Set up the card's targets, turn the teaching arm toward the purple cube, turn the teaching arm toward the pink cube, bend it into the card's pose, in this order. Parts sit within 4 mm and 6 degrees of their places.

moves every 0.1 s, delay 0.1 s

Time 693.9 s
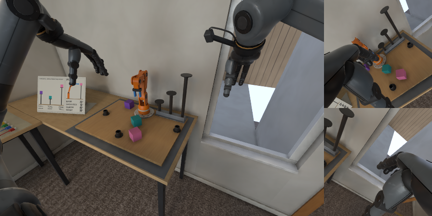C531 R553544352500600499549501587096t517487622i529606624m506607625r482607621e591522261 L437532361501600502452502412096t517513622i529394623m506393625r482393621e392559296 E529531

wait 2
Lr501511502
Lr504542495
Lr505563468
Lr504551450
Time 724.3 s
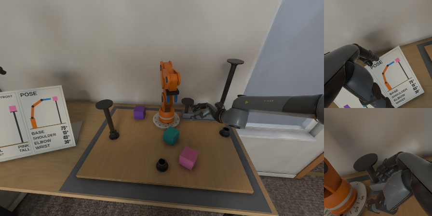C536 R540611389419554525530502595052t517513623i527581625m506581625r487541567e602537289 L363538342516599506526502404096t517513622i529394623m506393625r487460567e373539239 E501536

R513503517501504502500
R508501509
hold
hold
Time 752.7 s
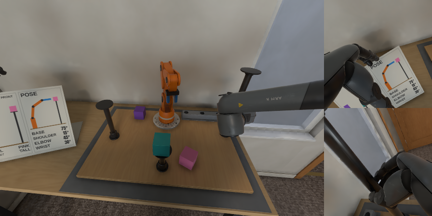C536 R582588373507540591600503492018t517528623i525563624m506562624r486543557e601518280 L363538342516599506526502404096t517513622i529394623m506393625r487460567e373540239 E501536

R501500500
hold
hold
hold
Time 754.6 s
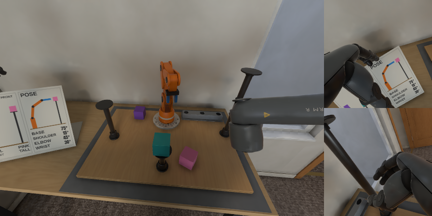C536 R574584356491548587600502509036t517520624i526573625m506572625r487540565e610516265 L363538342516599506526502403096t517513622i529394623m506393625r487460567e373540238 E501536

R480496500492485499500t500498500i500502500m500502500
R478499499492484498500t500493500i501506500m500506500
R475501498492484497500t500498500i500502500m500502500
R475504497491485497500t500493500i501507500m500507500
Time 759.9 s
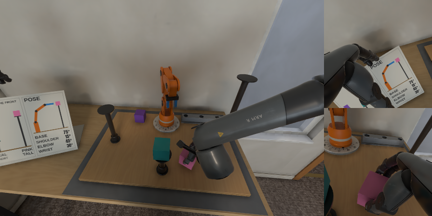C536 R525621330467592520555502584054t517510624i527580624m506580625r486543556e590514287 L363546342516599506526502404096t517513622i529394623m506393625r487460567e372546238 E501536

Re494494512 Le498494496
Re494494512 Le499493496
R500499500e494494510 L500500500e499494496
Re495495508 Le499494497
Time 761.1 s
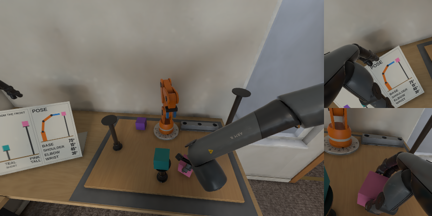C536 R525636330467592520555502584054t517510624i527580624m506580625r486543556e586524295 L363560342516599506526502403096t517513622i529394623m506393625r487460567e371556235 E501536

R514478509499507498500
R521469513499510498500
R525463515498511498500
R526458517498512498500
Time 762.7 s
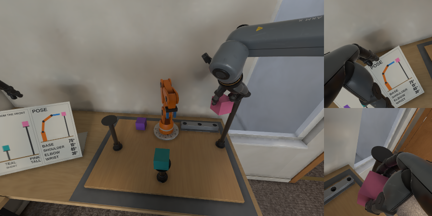C536 R557572359490596528595501530054t517510624i527580624m506580625r486543556e596503271 L363561342516599506526502404096t517513622i529394623m506393625r487460567e371556235 E501536

R512471511502510500500
R513476510502509500500
R513481509501508500500
R514485507502507500500
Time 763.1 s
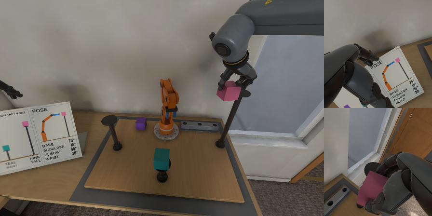C536 R563558365495595531599501513054t517510624i527580624m506580625r486543556e593501272 L363561342516599506526502404096t517513622i529394623m506393625r487460567e371556235 E501536

R515487506502507500500
R520487507503508500500
R525487508503509499500
R527489508503509499500
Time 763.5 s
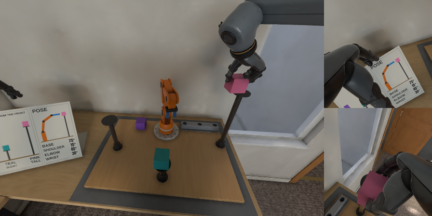C536 R571552369498594534600501502054t517510624i527580624m506580625r486543556e592500273 L363561342516599506526502404096t517513622i529394623m506393625r487460567e371556235 E501536

R523494506503508500500
R517503504502506500500
R511511503501503500500
R505513502e499501502
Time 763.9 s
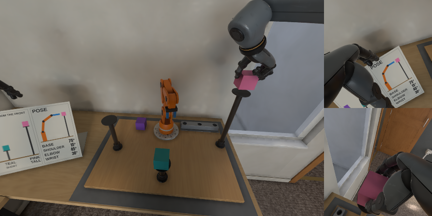C536 R581551372502593537600501491054t517510624i527580624m506580625r486543556e593502273 L363561342516599506526502404096t517513622i529394623m506393625r487460567e371556235 E501536

R501511501
hold
R500501499500501500500
hold
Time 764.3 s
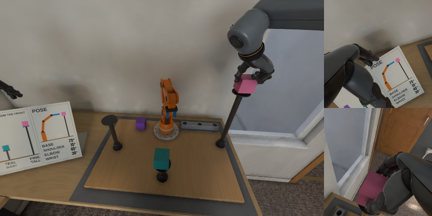C536 R581555372502593538600501491054t517510624i527580624m506580625r486543556e593502273 L363560342516599506526502404096t517513622i529394623m506393625r487460567e371556235 E501536

hold
R500503501
R499505501500499500500e503504502
R499505501e505506503
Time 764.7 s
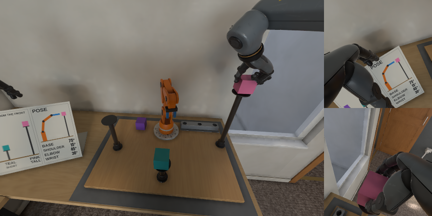C536 R581556372503593537600501490054t517510624i527580624m506580625r486543556e593502274 L363560342516599506526502404096t517513622i529394623m506393625r487460567e371556235 E501536

R500504500e504505502
Re502503501
R500502499
hold
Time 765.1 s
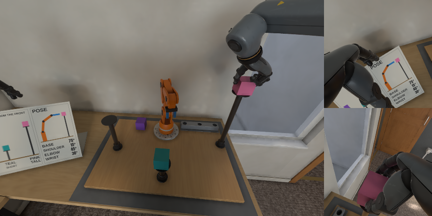C536 R581558372502593537600501491054t517510624i527580624m506580625r486543556e594504275 L363561342516599506526502403096t517513622i529394623m506393625r487460567e371556235 E501536

R500501500t501508500i500496500m500496499
Rt500503500i500499500m500499500
Rt500499500i500501500m500501500
Rt500499500i500501500m500501500
Rt500498500i500502500m500502500
Rt500498500i500502500m500503500
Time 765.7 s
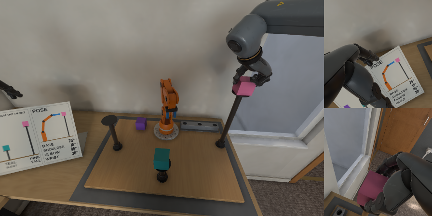C536 R581558372502593538600501491057t517508624i527581624m506581625r486543556e594504275 L363561342516599506526502404096t517513622i529394623m506393625r487460567e371556235 E501536

Rt500495500i501507500m500507500r500499502
Rt500490500i501512500m500512500r500499505
R500499500i501512500m500512500r500499505
Rr500499506
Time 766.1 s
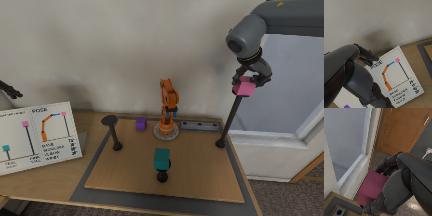C536 R581558372502593537600501491069t517503624i527588625m506588625r487542559e594504275 L363561342516599506526502404096t517513622i529394623m506393625r487460567e371556235 E501536

Rr500499505
R500499500r500499504 L502500500
R500491500 L511501506501501498500
R500482500r500500501 L523502513501501495500t500499500
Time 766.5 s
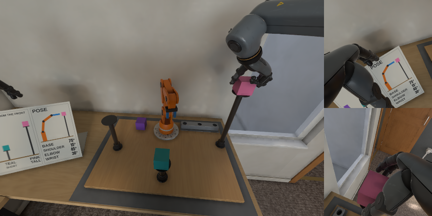C536 R581558372502593537600501491082t517497624i528596625m506596625r487540565e594504275 L363561342516599506526502404096t517513622i529394623m506393625r487460567e371556235 E501536

R500478500r500500501 L534503519502502493500m500501500
R502477500 L540506523502502492500t500497501i500502501m500502500
R506479500500499500500 L543509527502502492500t500498501m500503500
R511483500499498500500 L545511529502503492500t500497501
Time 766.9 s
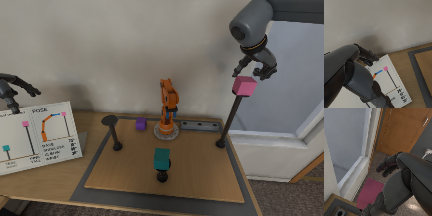C536 R581549372502593537600501491082t517497624i528596625m506596625r487540567e594503274 L377562350525597507524501403096t517512622i529394624m506394625r487460567e371553238 E501536

R520493500498496500500 L544511530502503493500t500496501
R528501501498495500500 L542510530502502494500t500492502i500503501m500503500r500500499
R532507501497494500500 L541511532502502495500t500498501i500504501m500504500r500500499
R533510499497493500500 L542514534502503497500t500494501i500504501m500503500
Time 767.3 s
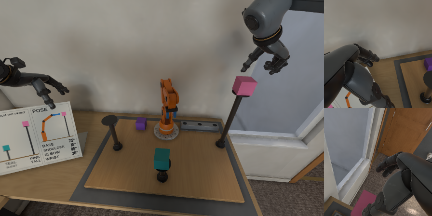C536 R589545372500593535600501497082t517497624i528596625m506596625r487540567e597504271 L395567363535593508520501402093t517506624i529397624m506397625r487460567e373549248 E501536

R530508498498493500500 L540516536501503498500t500501499i500501500r500500501
R528505496499494500500 L538517537501503500500t500499499i500503499m500505500r500500501
R529505494499494500500 L537517538501503502500
R533506491500493500500e517509481 L538517539500503504500i500503499
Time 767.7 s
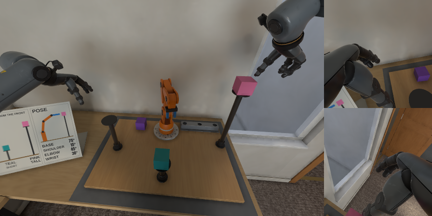C536 R602548371497595532600501507082t517497624i528596625m506596625r487540567e604508266 L413574378538592507515501401087t517504624i528401625m506400625r487460567e379560266 E501536

R538507491500491500500e518511478 L536518541500503507500t500501500i500501500
R541509491499490500500 L534519542500503510500t500499500
R540511495499492500500 L532521540500503511500
R537511499499493500500 L529523536501503511500
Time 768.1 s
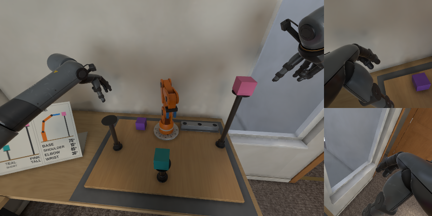C536 R618552367493595530598501520082t517497624i528596625m506596625r487540567e612513257 L428582396529596504510501401084t517504624i528404625m506404625r487460567e393565286 E501536

R530509500499494500500 L526526530501503511500
R522508500499496500500 L525528525500503511500
R512504499500498499500 L526529519500504511500
R504501499 L527531514501504510500
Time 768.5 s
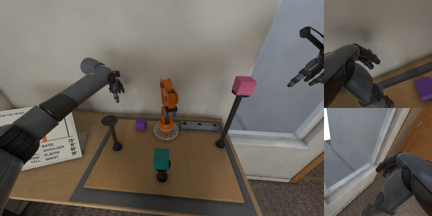C536 R631556367490596527596502528082t517497624i528596625m506596625r487540567e615517255 L439593410514599502505501400082t517502624i528404625m506404625r487460567e409565298 E501536

R500499500500500500500 L527533508501504509500
L527533503501505509500
L528535499501505509500
L529538495501505509500
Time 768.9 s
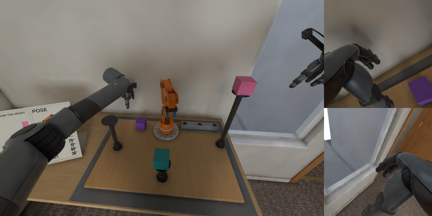C536 R632557367490596527596502529082t517497624i528596625m506596625r487540567e615517255 L451606414500600502498502400082t517502624i528404625m506404625r487460567e420569303 E501536

L526535491501505507500e509513499
L523530487501504506500e503511498
L518523488501503504500
L515517491500503503500
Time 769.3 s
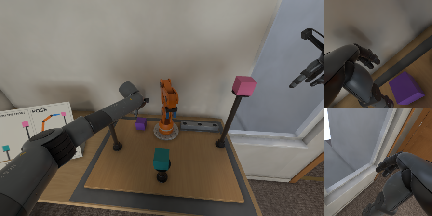C536 R632557367490596527596502529082t517497624i528596625m506596625r487540567e615517255 L462621410488599503491502400082t517502624i528404625m506404625r487460567e425575303 E501536

L508509495
L503503498
hold
hold
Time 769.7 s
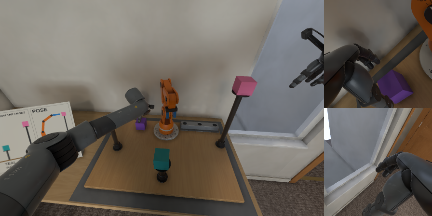C536 R632557367490596527596502529082t517497624i528596625m506596625r487540567e615517255 L467626408485599503488502401082t517502624i528404625m506404625r487460567e426577303 E501536

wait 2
L499509501
L499519501
L499524500
R500500500 L498523500
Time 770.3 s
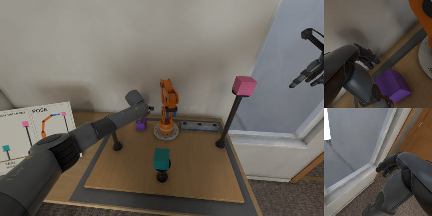C536 R632557367490596527596502529082t517497624i528596625m506596625r487540567e615517255 L467630408486599503488502401082t517502624i528404625m506404625r487460567e427578302 E501536

L497519499
L497513499t500497500i500503500m500503500
L497507500t500492500i499509500m500508500
L499504500t500488500i499512500m500512500
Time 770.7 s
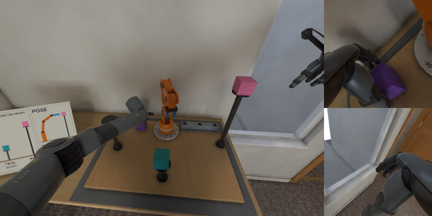C536 R632557367490596527596502529082t517497624i528596625m506596625r487540567e615518255 L466639408486599503488502401081t517502624i528405625m506405625r487460567e429582301 E501536

Lt499489500i499512500m500512500
L500501500t500498500i500501500m500502500
Lt500496500i500502500m500502500r500500499
L500501500t500492500i500504500m500503500r500500497
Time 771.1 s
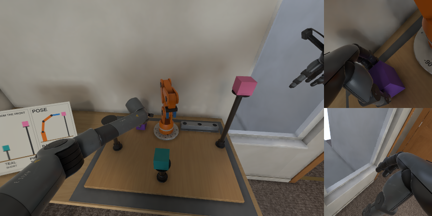C536 R632557367490596527596502529082t517497624i528596625m506596625r487540567e615518255 L465640408486599503488502401057t517491624i527417625m506417625r487460567e429582301 E501536

L500500500t500489499i500506500m500505499
L500498499i500505500m500505499r500500497
L500492499t501490499i500507500m500506499r500500497
L499485500r500500497
